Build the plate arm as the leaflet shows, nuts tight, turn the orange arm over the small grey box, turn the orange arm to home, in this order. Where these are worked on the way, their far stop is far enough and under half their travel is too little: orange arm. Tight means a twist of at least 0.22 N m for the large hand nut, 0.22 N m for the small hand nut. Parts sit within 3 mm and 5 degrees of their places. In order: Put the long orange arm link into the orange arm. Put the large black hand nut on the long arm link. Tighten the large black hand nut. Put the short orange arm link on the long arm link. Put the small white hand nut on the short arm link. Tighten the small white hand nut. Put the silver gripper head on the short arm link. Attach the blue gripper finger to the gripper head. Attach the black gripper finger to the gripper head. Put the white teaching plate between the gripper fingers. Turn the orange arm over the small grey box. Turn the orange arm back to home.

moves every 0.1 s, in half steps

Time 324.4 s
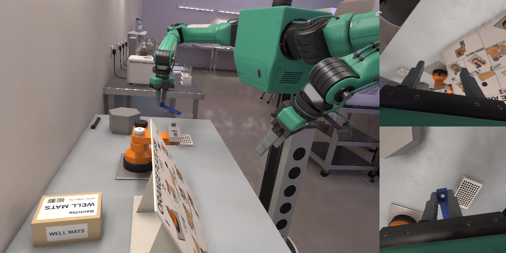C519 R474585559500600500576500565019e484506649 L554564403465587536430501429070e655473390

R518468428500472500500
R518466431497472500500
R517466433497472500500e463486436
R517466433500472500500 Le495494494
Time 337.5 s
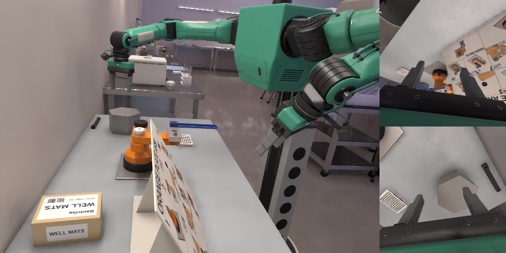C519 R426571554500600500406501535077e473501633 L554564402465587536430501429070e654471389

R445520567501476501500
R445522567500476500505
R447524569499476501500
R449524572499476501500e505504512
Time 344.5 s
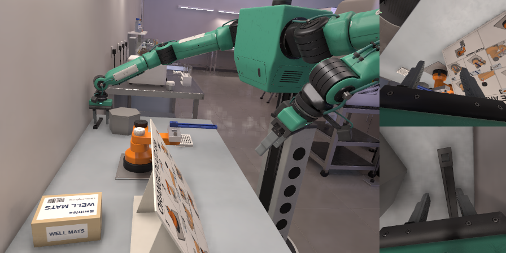C519 R393627590500600500401500488050e473531616 L554564403465587536430501429070e655472390

hold
hold
R501498501500500500490
hold
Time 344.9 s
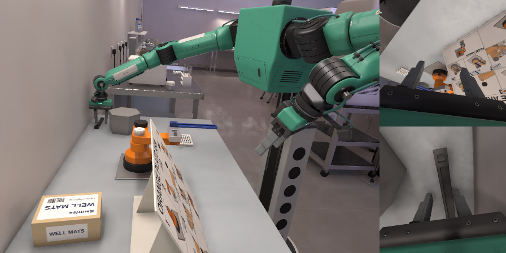C519 R393627590500600500401500488040e473531616 L554564403465587536430501429070e655472390

hold
hold
R504498502500500500490
hold
hold
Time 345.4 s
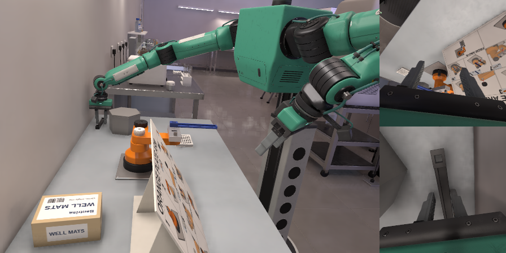C519 R393627590500600500401500488030e473531616 L554564403465587536430501429070e655472390

R501498501
R501498501499500501492
hold
R501498501500500500500
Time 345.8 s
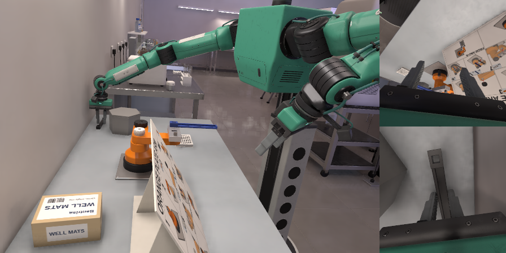C519 R393627590499600500401499488022e473531617 L554564403465587536430501429070e655472390

hold
R501498501500500500490
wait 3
R503498500500500500490
hold
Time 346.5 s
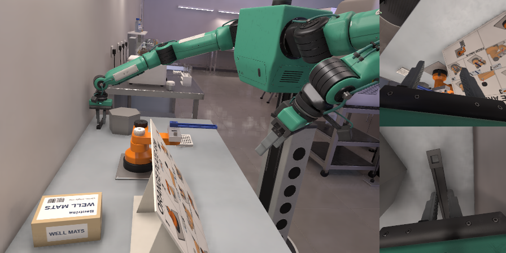C519 R393627590500600500401500488019e473531616 L554564403465587536430501429070e655472390

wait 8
R501498504
R500498511
R501498521
R500498530
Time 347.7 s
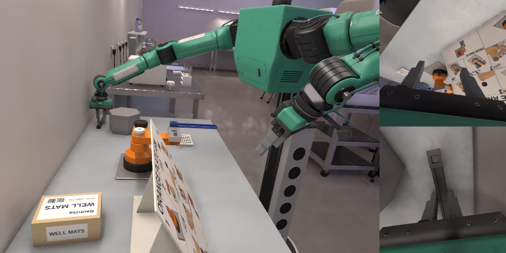C519 R393627592500600500401500488019e473531617 L554564402465587536430501429070e655472390

R500498535
R499498540
R497498538
R497498538
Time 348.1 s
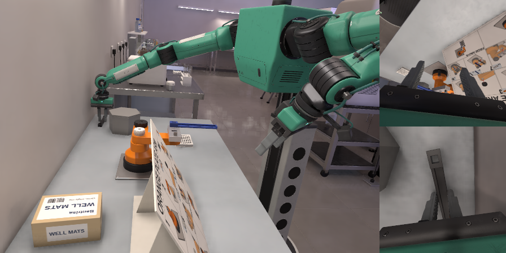C519 R392627600500600500401500488019e474531619 L554564403465587536430501429070e655472390

R497500535
R497500532
R498498524
R499498517
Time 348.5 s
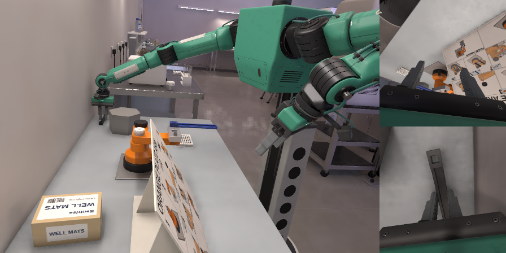C519 R391627606500600500401500488019e474531620 L554564403465587536430501429070e655472390

hold
R503498503500500500517
R503498503
hold
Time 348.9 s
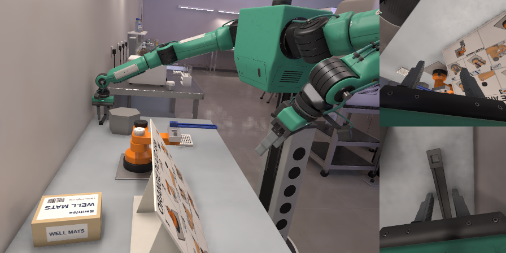C519 R391627607500600500401500487036e474532620 L554564403465587536430501429070e655472390

hold
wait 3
R503498494
R505496490
R505496482
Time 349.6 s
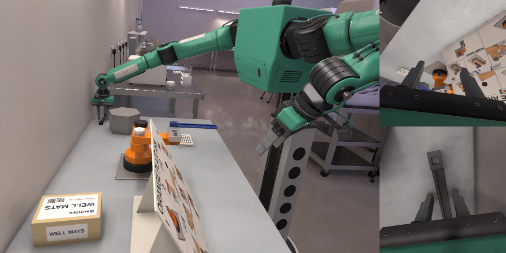C519 R391627606500600500401500488036e474531620 L554564403465587536430501429070e655472390

R504496475
R504496466
R507496463
R508498462
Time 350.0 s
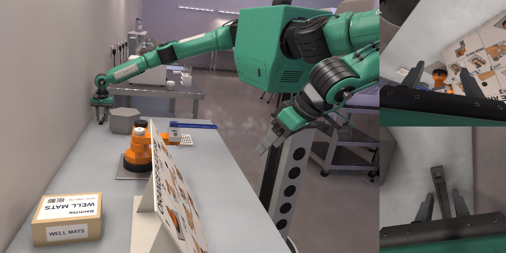C519 R392627599500600500401500488036e474531619 L554564403465587536430501429070e655472390

R508498462
R508498465
R508498471
R506498480
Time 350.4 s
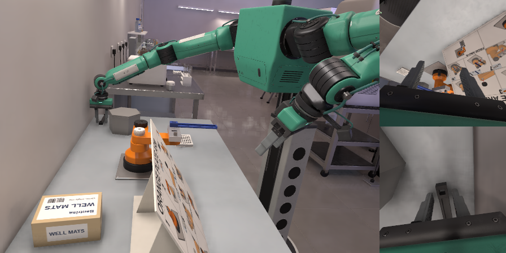C519 R393627592500600500401500487036e473531617 L554564403465587536430501429070e655472390

R505498487
hold
hold
R501498501
hold
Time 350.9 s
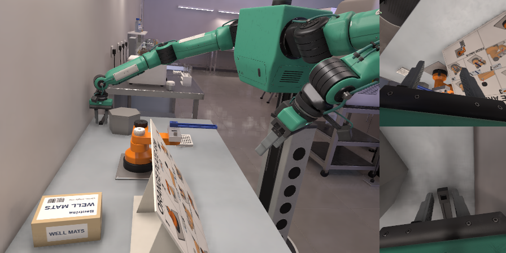C519 R393627590500600500401500488036e473530617 L554564403465587536430501429070e655472390

R501498501500500500464
hold
hold
hold
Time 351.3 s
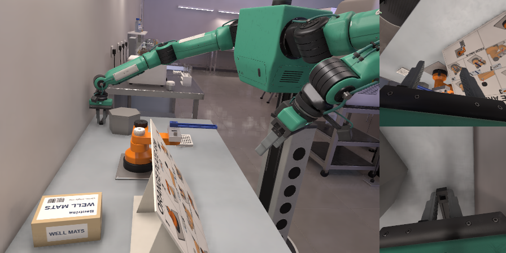C519 R393627590500600500401500488019e473531617 L554564403465587536430501429070e655472390

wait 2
R503490500
R504478502
R503460503e496470520
R504444504
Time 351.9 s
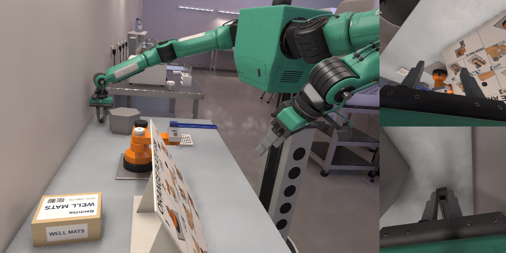C519 R394623590500600500401500488019e473527620 L554564403465587536430501429070e655472390

R506428503
R507418502
R506414500
R507414496
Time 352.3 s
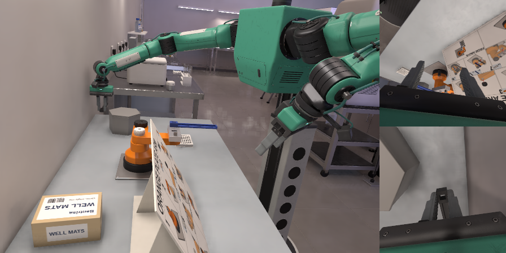C519 R394607590499600500401499488019e473518628 L554564403465587536430501429070e655472390

R513420488
R521426478500504500500
R530436464500514500500
R539446453499522499500
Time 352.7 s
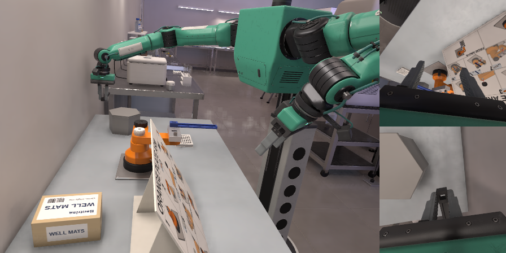C519 R398591586499600500400499492019e474510633 L554564403465587536430501429070e655472390

R546458446499524499500
R550466442500524500500
R552468441500524500500
R552468441500524500500
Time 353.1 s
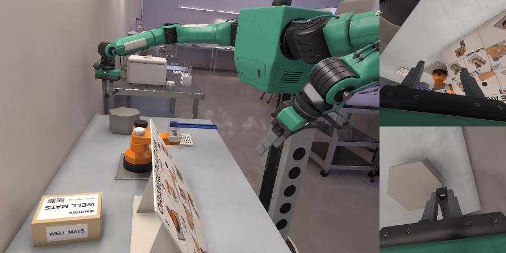C519 R408584574499600500400499510019e475506635 L554564403465587536430501429070e655472390

R552468441499522499500
R552468438499522499500
R552470438500522500500e491484484
R550468440500522500500 Le495496494
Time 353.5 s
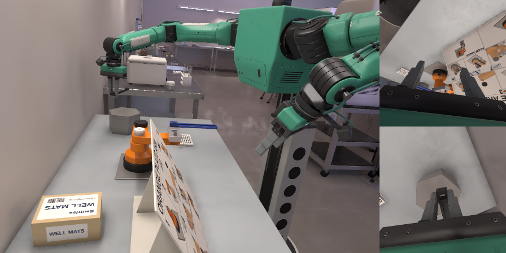C519 R418578561499600500403499526019e474503633 L554564403465587536430501429070e655472390

R550468440499524499500e488486478
R549468441499524499500 Le495496494
R552474441500522500500e488498473
R548464439500522500500
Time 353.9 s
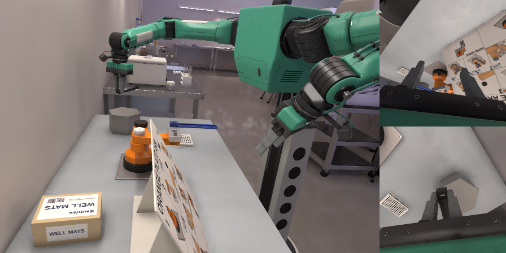C519 R428571548499600500409499542019e472499629 L554564402465587536430501429070e655471389

R553474443500524500500
R550468442500524500500
R552472441500522500500
R552478438499522499500
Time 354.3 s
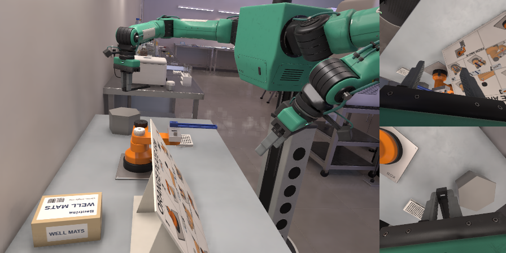C519 R438565535499600500418499557019e469498622 L554564402465587536430501429070e654471389

R552484438499522499500
R550490437500522500500e485492448
R550498437500520500500 Le500508500
R550502437500520500500e486500444
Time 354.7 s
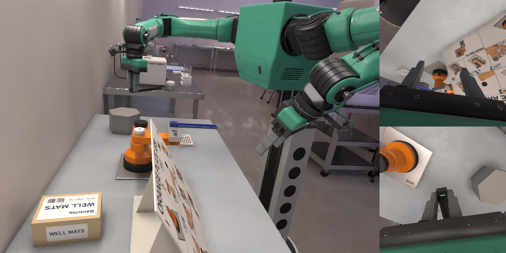C519 R449563521499600500428499569019e466498612 L554564402465587536430501429070e654471389

R553502440500520500500
R552494438499520501500
R552500438499520499500
R549500435499520499500
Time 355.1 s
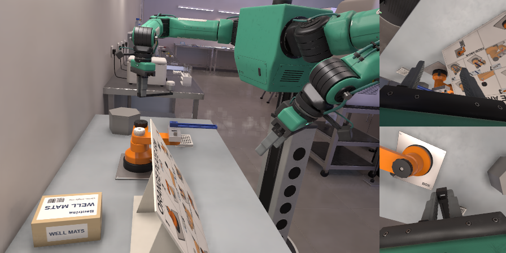C519 R459564508500600500439500579019e464498600 L554564402465587536430501429070e655472389

R549500435500520500500
R552500435499520501500
R553500437499520501500
R552498438500520500500
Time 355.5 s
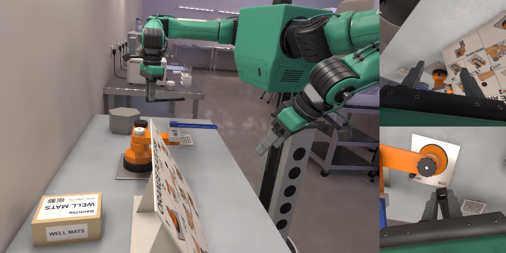C519 R469564493499600500451500587019e463499586 L554564402465587536430501429070e655472389

R550498440499520499500
R549498438499520499500e508498427
R549498435500520500500
R552498435499520501500
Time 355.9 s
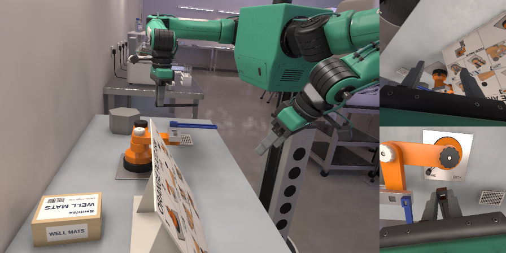C519 R479564480500600500464500593019e465499571 L554564402465587536430501429070e655471389

R553502437499520501500
R553502437500520500500
R549502435500520500500
R545506434497518500500
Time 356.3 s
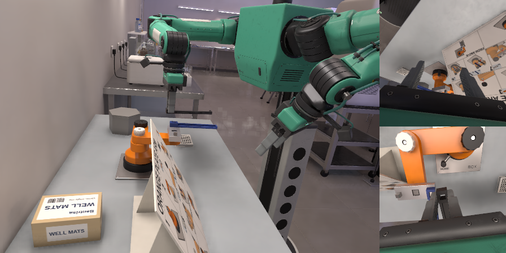C519 R490565465500600501479499598019e469500555 L554564402465587536430501429070e655471389

R533514439497514500500
R523522448500510500500
R513518464500506500500
R509510478
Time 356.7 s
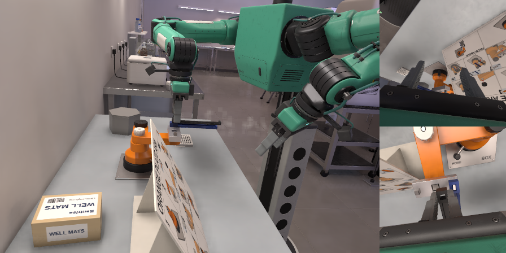C519 R495569454500600501486499599019e474503544 L554564402465587536430501429070e654471389

R504502493
R504500502
hold
R501498501500502500500
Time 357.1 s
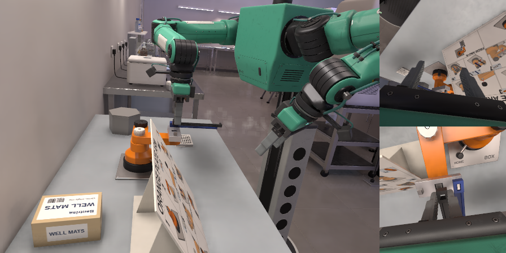C519 R496569453500600500487500599019e474504543 L554564403465587536430501429070e654471389

hold
hold
hold
hold
R500498506
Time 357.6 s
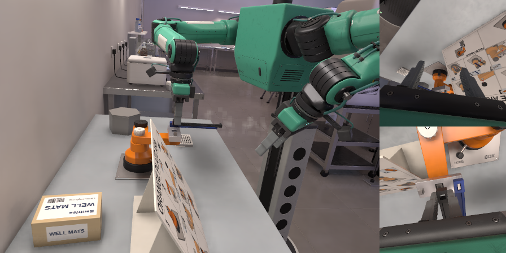C519 R496569452500600500487500599019e474504543 L554564402465587536430501429070e655471389

hold
hold
hold
R503496500
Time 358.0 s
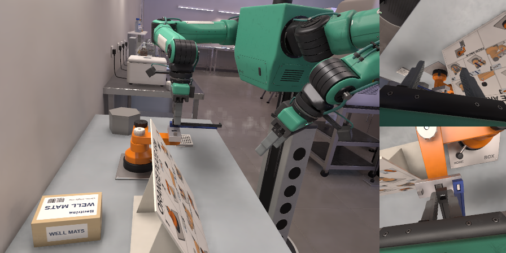C519 R496570453500600500487500599019e474504543 L554564402465587536430501429070e655471389

R502496496
R502498490
R502500485
R504498477
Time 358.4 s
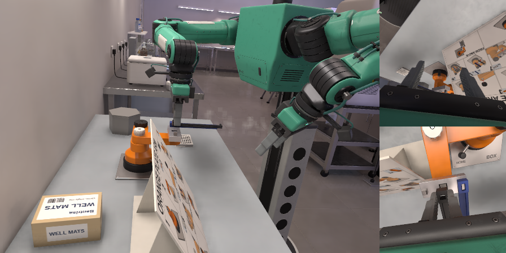C519 R496570450500600500488500599019e475504541 L554564402465587536430501429070e655471389

R504496475
R502496473
R502498473
R502498476
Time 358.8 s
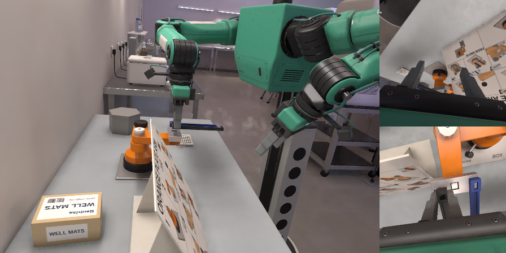C519 R496569443500600500487500599019e479504535 L554564402465587536430501429070e655471389

R502500482
R502502490
R501504499
R501502501
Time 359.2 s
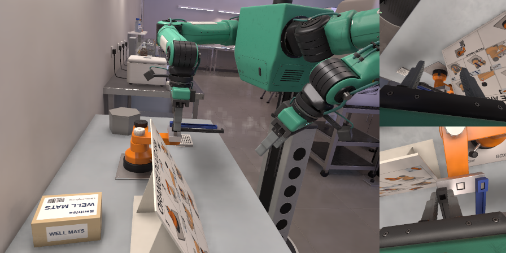C519 R496570441500600500487500599019e480505533 L554564402465587536430501429070e654471389

hold
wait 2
R503500503
R503502503
R501504504
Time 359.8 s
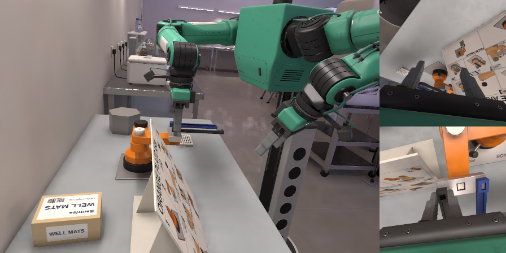C519 R496571441500600500487500599019e481505533 L554564402465587536430501429070e655471389

R501504504
R501506504
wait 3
R500504503
hold
R501504504
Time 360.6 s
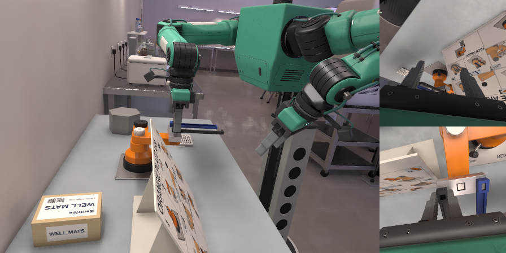C519 R496571441500600500487500599019e481505532 L554564402465587536430501429070e654471389

R503504506
hold
R504504502
hold
R501504501
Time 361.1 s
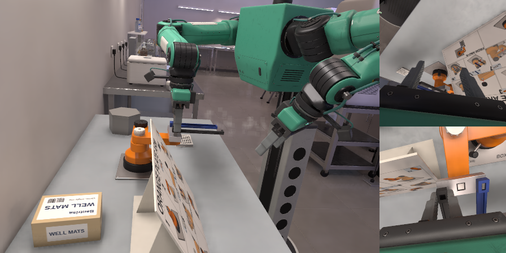C519 R496571441499600500487500599019e481505532 L554564403465587536430501429070e654471389

R500504500
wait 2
R500506503
R498504504
hold
R501506507
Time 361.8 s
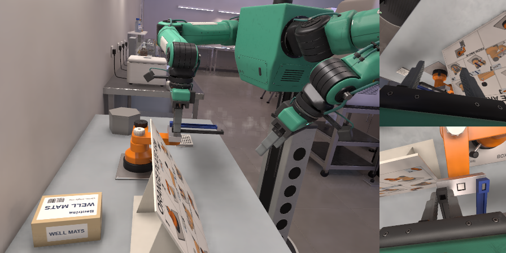C519 R496571441500600500487500599019e481505532 L554564402465587536430501429070e654471389

R500504508
hold
R501504507
R503504506
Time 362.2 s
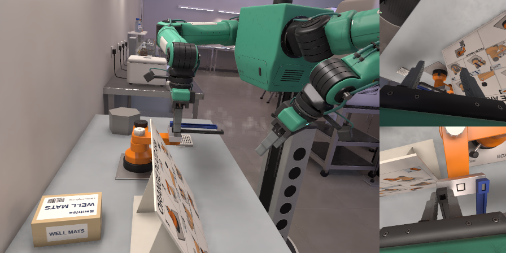C519 R496571441500600500487500599019e480505533 L554564402465587536430501429070e654471389

hold
R501506504
hold
hold
R501504504
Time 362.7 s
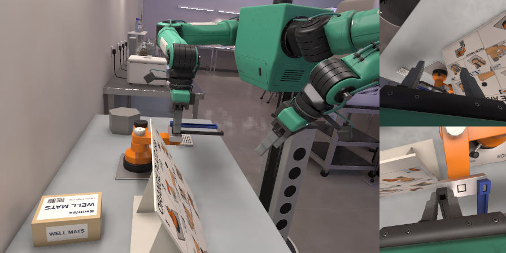C519 R496572441500600500487500599019e480506533 L554564402465587536430501429070e654471389

R503500503
R503502503499500499500
R503506503
R500508503
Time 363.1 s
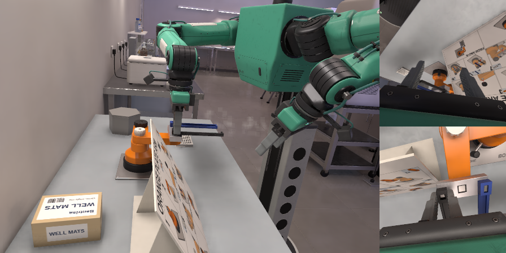C519 R496573441500600499487501599019e480506533 L554564402465587536430501429070e654471389

R500510503
R501512501
R503512503
R501516504
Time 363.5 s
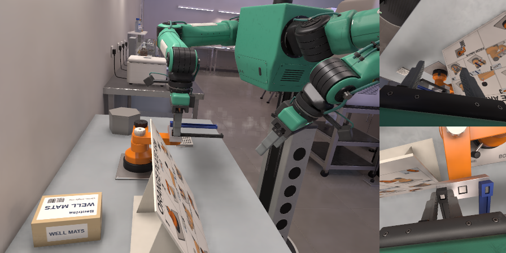C519 R496574441500600500487500599019e481507533 L554564403465587536430501429070e654471389

R500516503500500500500
R500518503
R500516503501500501500
hold
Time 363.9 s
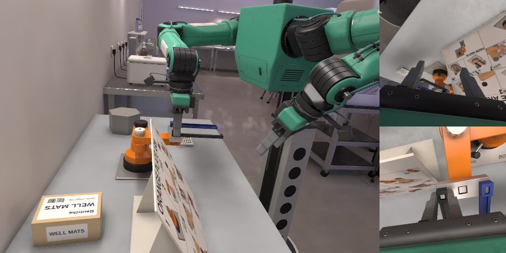C519 R496574441499600500487500599019e481507532 L554564403465587536430501429070e654471389

R500514506501500501500
hold
R501498501500500500500
hold
R501500501
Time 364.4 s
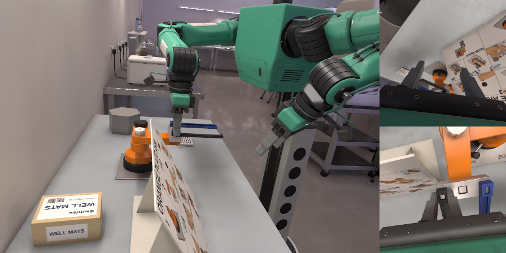C519 R496574441499600500488499599019e481507532 L554564402465587536430501429070e654471389

L503498503
hold
R503500503500500500517
hold
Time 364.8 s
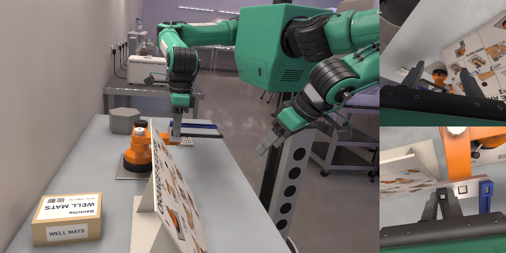C519 R496574441499600500488499599031e481507532 L554564402465587536430501429070e654471389

hold
hold
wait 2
R500494503
R500484503
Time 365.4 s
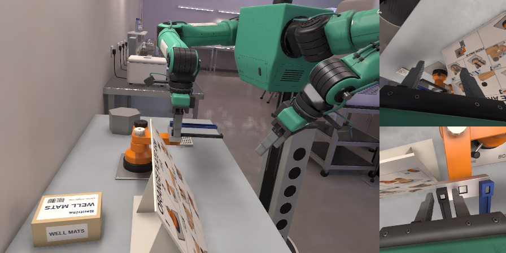C519 R496574441499600501488499599036e481507532 L554564402465587536430501429070e654471389

R500470503
R503450503
R504436507500498500503
R503430524500494500500
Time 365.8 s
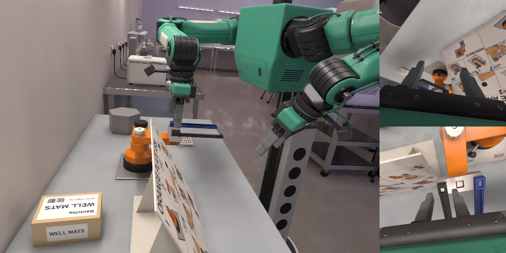C519 R496565441499600501487499599039e480502533 L554564402465587536430501429070e654471389

R504440545500486500507
R502466569500478500500
R504490584500470500507
R505504591500468500500
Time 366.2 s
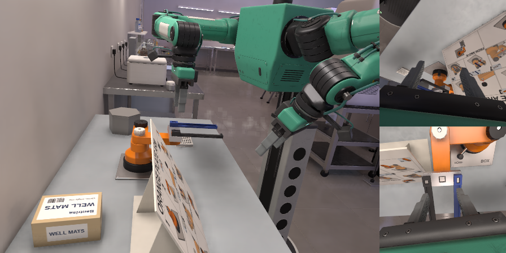C519 R497557454499600500473500596053e474497544 L554564402465587536430501429070e654471389

R508506591501468499508
R508506594501468499500
R506504595501468499507
R505504596501468499500
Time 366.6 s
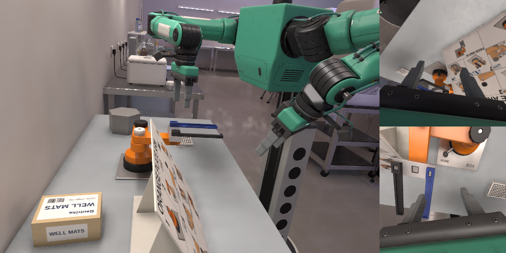C519 R498559472499600500451500587068e467497560 L554564402465587536430501429070e654471389

R506506595501468499507
R505508594501468499500
R504510592500468500506
R504514592500468500500
